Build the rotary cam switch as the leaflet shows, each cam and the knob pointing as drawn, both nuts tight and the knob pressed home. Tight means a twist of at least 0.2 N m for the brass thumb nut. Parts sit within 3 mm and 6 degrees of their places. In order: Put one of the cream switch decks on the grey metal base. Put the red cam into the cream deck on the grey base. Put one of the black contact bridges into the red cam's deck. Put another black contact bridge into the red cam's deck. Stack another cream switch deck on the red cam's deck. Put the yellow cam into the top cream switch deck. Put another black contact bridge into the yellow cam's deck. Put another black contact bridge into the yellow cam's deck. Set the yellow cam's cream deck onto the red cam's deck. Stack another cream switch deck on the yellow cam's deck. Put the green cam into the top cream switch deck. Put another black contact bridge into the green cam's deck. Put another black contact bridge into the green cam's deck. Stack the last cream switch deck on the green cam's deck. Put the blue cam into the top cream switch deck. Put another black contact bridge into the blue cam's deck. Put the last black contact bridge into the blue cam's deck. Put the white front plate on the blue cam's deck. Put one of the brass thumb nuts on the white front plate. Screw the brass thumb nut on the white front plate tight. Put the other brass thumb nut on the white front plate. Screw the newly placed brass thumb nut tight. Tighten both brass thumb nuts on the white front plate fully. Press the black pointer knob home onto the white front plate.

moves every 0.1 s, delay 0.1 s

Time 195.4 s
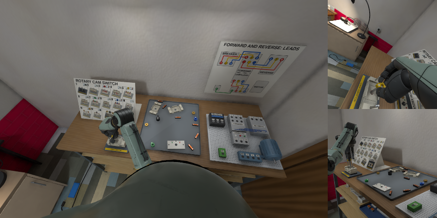C552 R420677341500600499407500537016t520540648i528573649m505576650r483571646e486661267

R500503500
hold
hold
hold
R500503500t500511497i499494499m501495499
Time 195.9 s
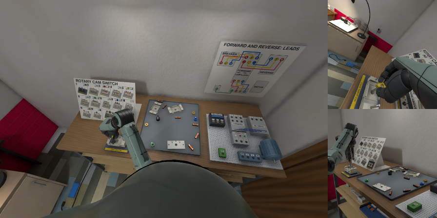C552 R420678341500600499407500537016t520540648i528573649m505576650r483571646e486661267

R499506500t500513496i499493498
R499508500r500499500
R500509500t500514496i500493498m500494498
R500509500t499509497i500496499m500495498
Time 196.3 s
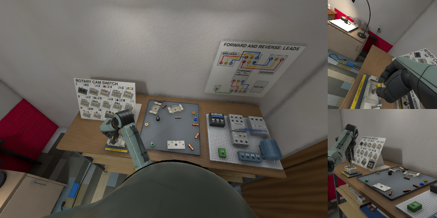C552 R420681341500600499407500537015t520541648i527573649m505576650r483570646e486662265

R500509500
R500508500m501495499
R500506500t500507498i500497499m500497499
Rt500502500i500499500m500499500
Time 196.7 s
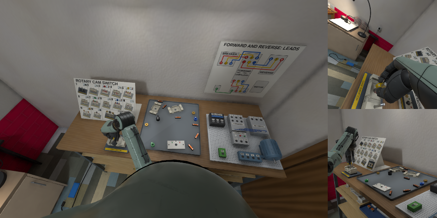C552 R420684341500600499407500537015t519540648i527573649m505576650r483570646e487662264

Rt500499500i500501500m500500499
R500500500m500501500r500501500
Ri500501500r500502500
Rt500499500i500501500m500501500
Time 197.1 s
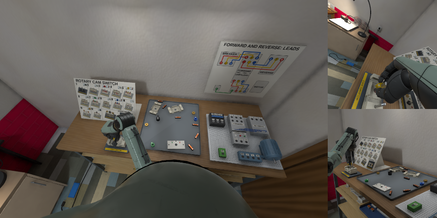C552 R420685341500600499407500537018t519539648i527574650m505577650r483570646e487662264

Rt500497500i500503500m500503500r500504500
Rt500496500i500504500m500504500r500504500
Rm500503500r500504500
Rt500497500i500502500m500500499r500506500
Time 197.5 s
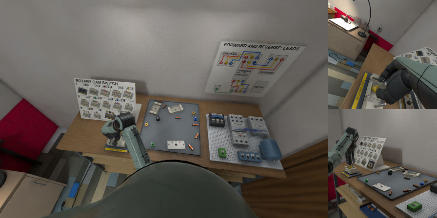C552 R420685341500600499407500537023t519536648i527577650m505580651r483574646e487662264

Ri500501500r500506500
Ri500501500
hold
hold
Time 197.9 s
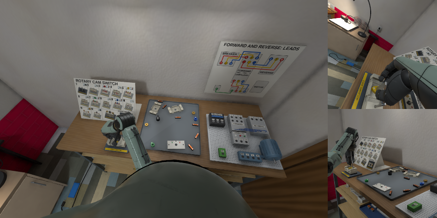C552 R420685341500600499407500537027t519534648i527579650m505580650r483580646e487662264

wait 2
R500495500
R500489500
R500484500
R501480501
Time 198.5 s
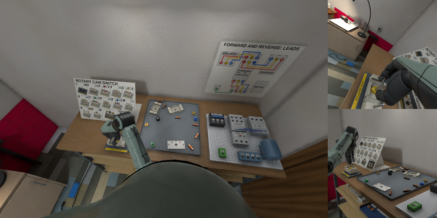C552 R420682341500600499407500537027t519533648i527579650m505580650r483581646e487662265

R504480504
R507484507
R507489507
R506492506
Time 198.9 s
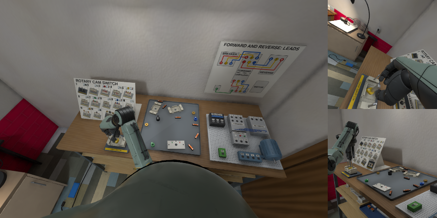C552 R422675342500600499407500537027t519533648i527579650m505580650r483581646e485661269

R503496504
hold
hold
hold
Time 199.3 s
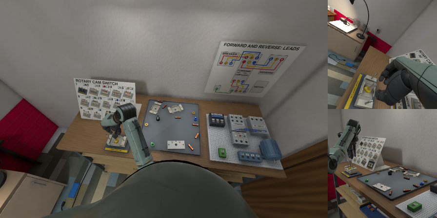C552 R423672344500600499407500537027t519533648i527579650m505580650r483581646e485660271

Rt500498501i499503501m500499500
Rt500488503i498514503m501491495r501494497
Rt500473503i496529503m502478474r502478482
Rt500463500i494535499m502476456r503466457
Rt500465496i494531495m501486452r502475445
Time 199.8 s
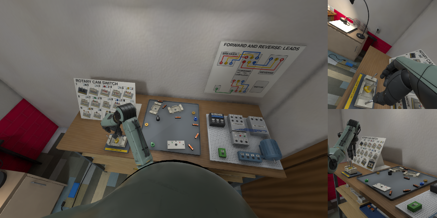C552 R423672344500600499407500537055t519509652i524606653m507559624r485557626e485660271

Ri497520495m500495471r501492459
Ri498509497m501498488r500502479
Rm500498493r500501491
hold
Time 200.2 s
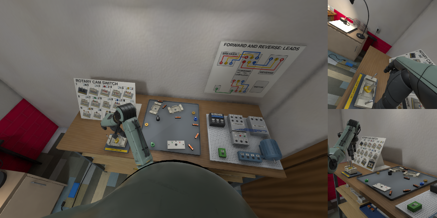C552 R423672344500600499407500537083t519487647i520625648m507553593r486549583e485660271

hold
R504500502500502500500
R509500504500504500500
R515500507500506500500
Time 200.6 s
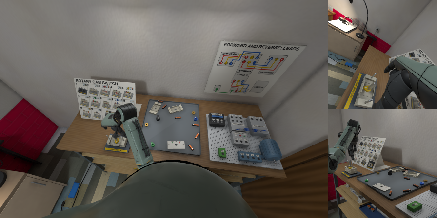C552 R425672345500600499408500540083t519487647i520625648m507553590r486548580e486660270

R521500511500508500500
R527500514500510500500
R532500516500512500500t501505502i500495502
R536500518500514499500
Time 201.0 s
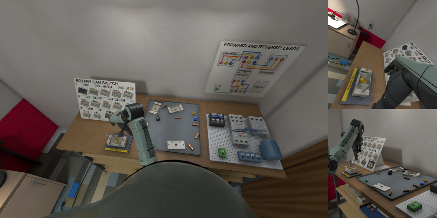C552 R435672350499600499414500551083t519487647i520625648m507553590r486548580e488661270

R539501520500516499500t501507501i500492501
R540502521500516500500t500506500i500494500
R541504521500516500500t500506500i500495500
R541507520500516499500t500504500i500495500
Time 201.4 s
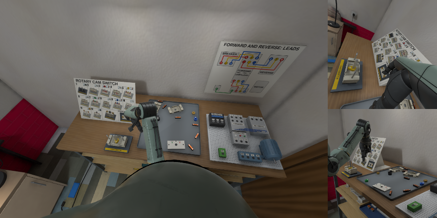C552 R452673359498600498429500570070t520495649i520616650m507553590r486548580e492661269

R540510519501515499500t500506500i500494500
R540511518501514499500i500495500
R540512517500515499500t500505500i500494500
R539512518500515499500t500507500i500494500
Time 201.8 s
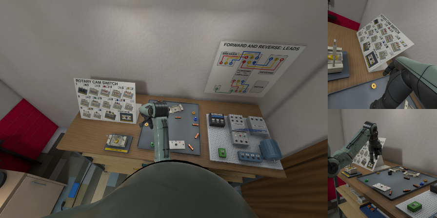C552 R471677367498600499447500584060t520502649i520610650m507553590r486548580e496661269

R539512519501515499500t500509500i500493500
R539512518501515499500t500510496i500492495
R539513517500515499500t500510489i499494494
R539513517500514499500t501510484i500493489
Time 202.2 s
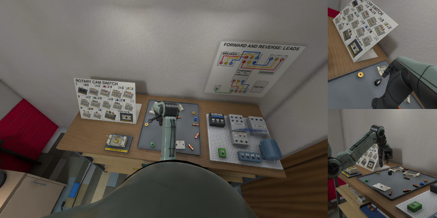C552 R488683375498600499467500594044t520512647i520599647m507553590r486548580e499661269

R539513518501514499500t502508484i502493486
R539512519501515499500t502508490i503491487
R539512519501515499500t501509495i502491492
R537512517500514499500t500510499i501490498
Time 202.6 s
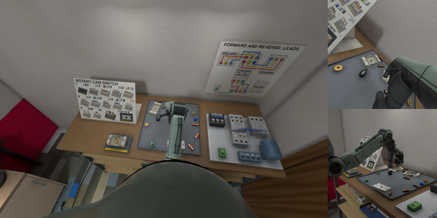C552 R506688383498600499489501599028t522524630i522589631m507553590r486548580e502660273

R533511515500513499500i501490500
R527511513501510499500t500504500i501495500
R520512510501508499500t500503500i500495500
R515513507501506499500t500505500i500496500
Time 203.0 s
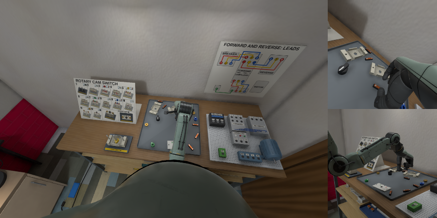C552 R520694389498600499507501600014t522533629i523579631m507552589r486548580e505659277

R511515506501505499500t500497499i500497499r500500499
R510517505500504499500t500497500i500499500
R509517504500503499500t500500499i500499500
R506513503501503500500t500503500
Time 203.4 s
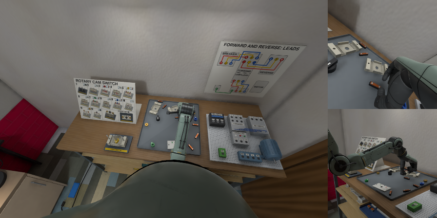C552 R525701391498600499514501599014t522532629i523576631m507552589r486548579e506658278

R504509502501502500500t500505500r500500501
R502505501t500501500i500497499r501500500
Rt501504498i501494497m501500497r500501497
Rt500501500i500499500m501500500r500501500
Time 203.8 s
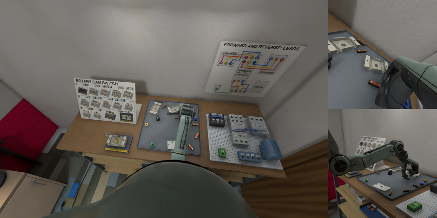C552 R527704392498600500516500599009t522536629i524575630m507552589r487548580e506658278

Rt500501500i500499500
Rt500500501i500503501m500500502r500499502
R500502499
R500505499500498500500
R500506500500497500500
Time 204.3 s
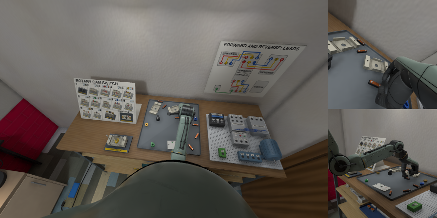C552 R527705392499600500516500599007t522538629i524575630m508552589r487548580e506658278

R500506500500497500500
R500507500500497500500
R500507500500498500500
R500506500
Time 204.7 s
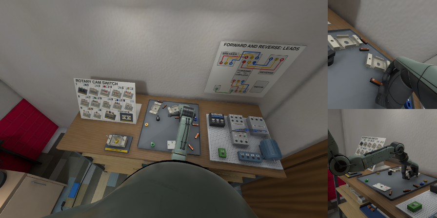C552 R527708392499600500511500599007t522538629i524575630m508552589r487548580e506658278

R500505500
hold
R500502500
hold
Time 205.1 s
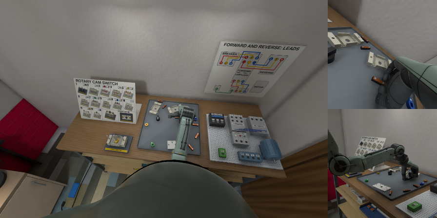C552 R527710392499600500511500599007t522538629i524575630m508552589r487548580e506658278

Ri499500501
Rt500502500i500499501
Rt500505500i500496501
Ri501496500
R500501499i501495500
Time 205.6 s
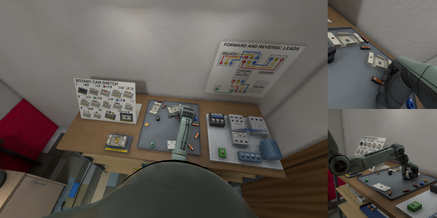C552 R527710392499600500511500599003t522541629i524573631m508552589r487548580e506658278

Rt500502500i501495500
Rt500502500i499500500
Rt500499499i500499499
Rt500501498i500498498m500500497r500500497
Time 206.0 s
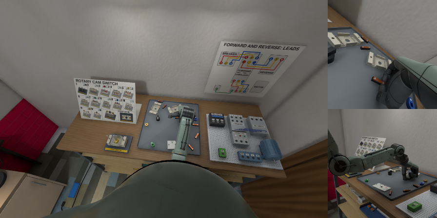C552 R527710392499600500511500599000t522543629i524570630m508552589r487548580e506658278

Rm500499496r500500496
Rt500503499i500497499
Rm500500496r500500496
Rm500500496
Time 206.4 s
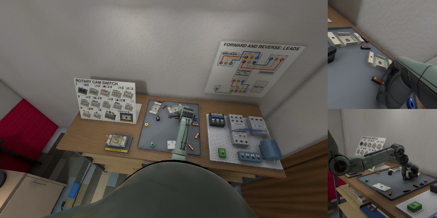C552 R527710392499600500511500599000t522543628i524570630m508551586r487548576e506658278

Rm500500496r500500497
Ri500497499m500500496r500501497
Rr500501497
Rm500501497
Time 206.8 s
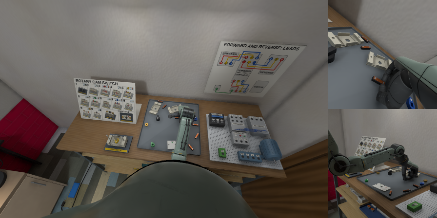C552 R527710392499600500511500599000t522543628i524570630m508552580r487549572e506658278

Rr500501498
R500500500
R500497500
R500493500
R500491500
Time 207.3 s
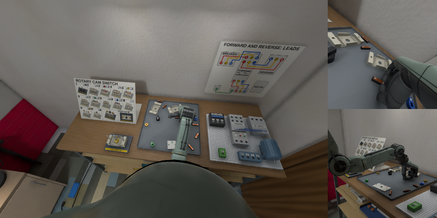C552 R527709392499600500511500599000t522543628i524570630m508553578r487550569e506658278

R500490500
R499491500
R498492499499499500500
R496493498499497500500
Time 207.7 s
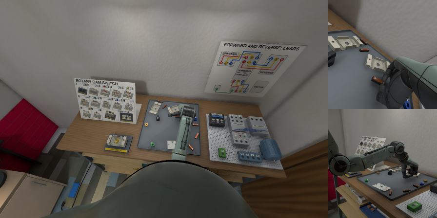C552 R527705392499600500511500599000t522543628i524570630m508553578r487550569e506658278

R492493497500495500500
R485494495500492500500
R479495493500489500500
R472494491500486500500
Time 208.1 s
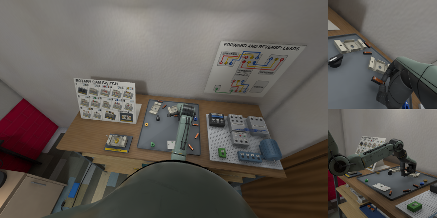C552 R523702390499600500503501600000t522543628i524570630m508553578r487550569e506658277

R467493490500484500500
R465492488500483501500
R464492487500482501500
R465492488499481501500
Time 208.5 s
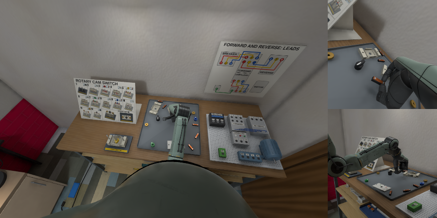C552 R507699385499600500476500597000t522543628i524569630m508553578r487550569e503660273

R465492488499481501500
R464492489499481501500
R463493488500481501500
R462494488500482501500
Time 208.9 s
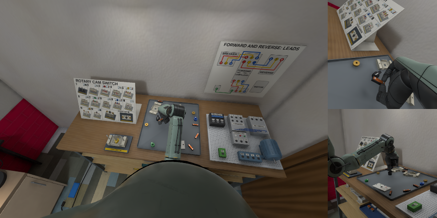C552 R493696381500600499452500588000t522543628i524569630m508553578r487550569e501660273

R462495487499482501500
R461497487499481501500
R460499487500481501500
R459500486500482501500
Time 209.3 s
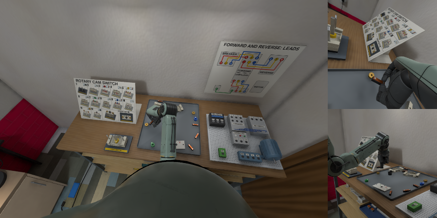C552 R473694374500600499427500568000t522543628i524569630m508553578r487550569e497660274

R458500486500482501500
R458499486500482501500
R459499485500482501500
R461500486500483501500
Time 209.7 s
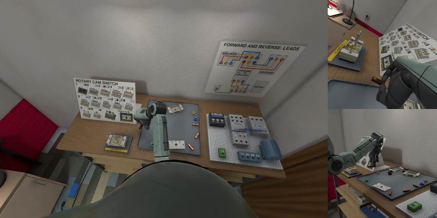C552 R457694369499600500413500549000t522543628i524569630m508553578r487550569e494659275

R463500487500484502500
R468500488500486502500
R475500488500489501500
R481501488500494500500
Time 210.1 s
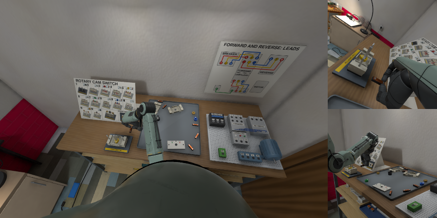C552 R439694362498600500403498524000t522543628i524569630m508553578r487550569e489658277

R485503488
R487504486499500501500
R488504486
R490503489i501496499m500501499r500501500
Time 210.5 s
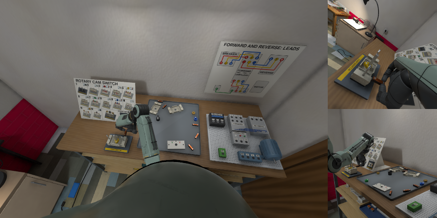C552 R433695357499600500402499520000t522543628i524569630m508553578r487550569e488659275

R493502492
R496501496
hold
hold
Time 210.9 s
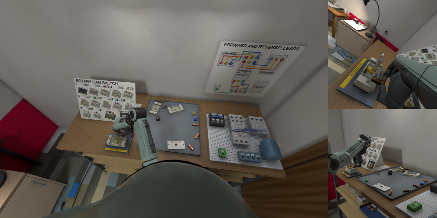C552 R429696353498600499402498521000t522543628i525569630m508554577r486551569e488660272

hold
R500501499500501501500
R500501499500503502500
R500502498
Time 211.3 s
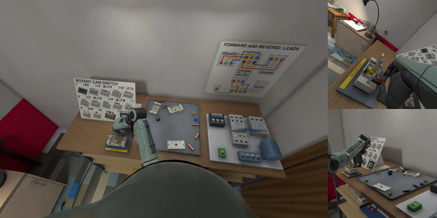C552 R429696353497600499402497522000t522543628i525569630m508554577r486551569e488660272

R500504498
R500505497
R500504497
R500502498
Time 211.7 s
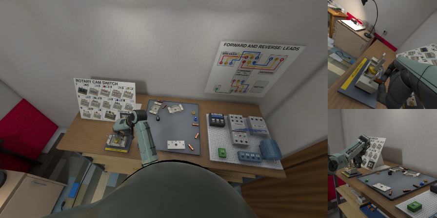C552 R429698352496600499403497523000t522543628i525569630m508554577r486551569e489661270

R500501499
R500501499
hold
hold
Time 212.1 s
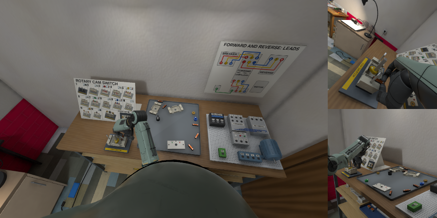C552 R429698352496600499403496523000t522543628i525569630m508554577r486551569e489661269

Rt500502500
R500500501t500501500i500499500
Rt500499500i500501500
R500500502t500500499i500500499
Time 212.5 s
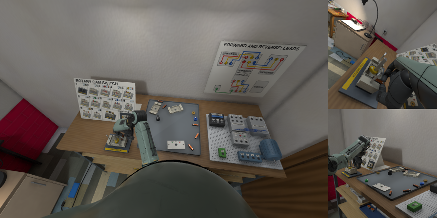C552 R429698352496600499403497523000t522542628i525569631m508554577r486551569e489661269

R501498503i500500499
R501495505500498500500
R503492506500496499500t500498500i500502500
R507491507500495499500
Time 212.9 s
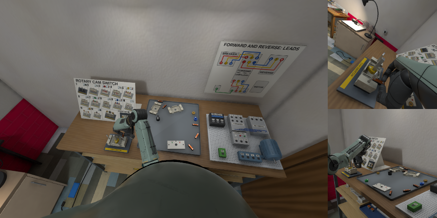C552 R430696354497600499402497520002t522541628i525570630m508554577r486551569e488660272

R511490505500495499500t500494500i499506500m500500501
R514491503500494498500t500498500i499503500m500499506r500498505
R516494500500493498500t500496500i499505500m500500507r500498507
R516496499499494499500t500497501m500500507r500498508
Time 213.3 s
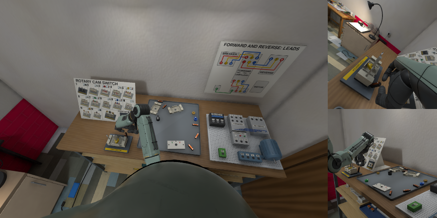C552 R436693355499600500401499511008t522537628i524575630m508553582r487549573e489659276

R515498499499495499500t500494501i499506500m500500506r500499505
R514499499500496499500t501497500i500502500m500499505r500500503
R510500499500498499500t500495500i499504500r500500502
R505501499t500493501i499506500
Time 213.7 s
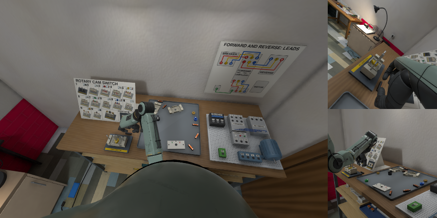C552 R441692354500600499400500505014t522533628i523579630m508552588r487548579e490659277

R502500499t500490501i499509500
Rt498490506i498510504
Rt497490511i498508508
Rt497490515i498511514
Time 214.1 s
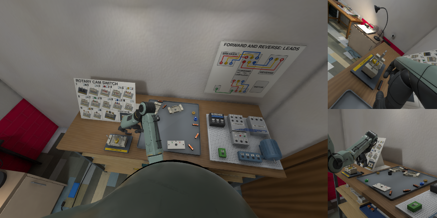C552 R442692354500600499400500505033t521520635i521591635m508552589r487548579e491659277

Rt499490513i498511515
Rt502491508i499508510
Rt502494504i500507505
hold
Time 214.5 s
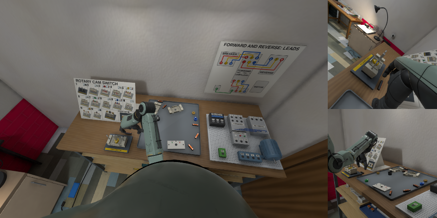C552 R442692354500600499400500505050t520509648i519603649m508552589r487548579e491659277

Rt499497501
hold
R500501501499500500500t499505497i500497500
R498502502498500500500t500511489i500493497
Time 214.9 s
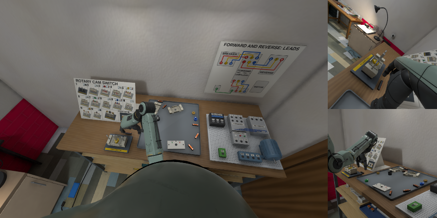C552 R442692354500600499400500505055t520506649i519607650m508552589r487548579e491659277

R496504503497501500500t500511487i500490491
R494507503496501500500t501510484i501490486
R493509505494501501500i502491484
R492510506493502501500t501504493i501497492
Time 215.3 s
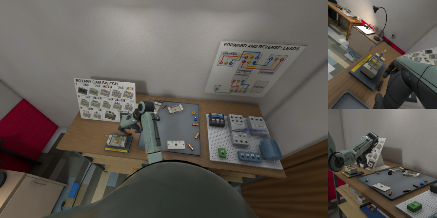C552 R440695355500600493400501506033t521521633i520593639m508552589r487548579e490658279

R491511507492502501500t501502497i500501500
R491512507492502501500t501500499i501499498
R491512507492502500500
R491511507493502500500i501498496
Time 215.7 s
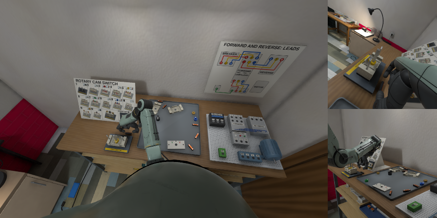C552 R436700358499598480400500509029t522523629i522591633m508552589r487548580e488655286

R493510505495501501500
R496509502497501501500
R499507501
R500505500
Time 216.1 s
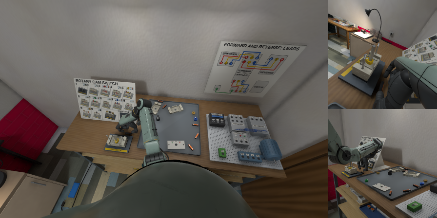C552 R433704359498596473401501511029t522523629i522590630m508552589r487548580e486652292

R500503500500500500500
R500502500
hold
hold
